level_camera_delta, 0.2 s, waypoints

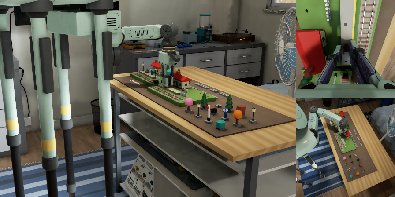R 97 418 1661, 0 100 0, -88 0 -47, 21. Base. Camera 478, 0 29 96, 100 0 0

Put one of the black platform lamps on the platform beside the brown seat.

R504473490500500500503 B500500500
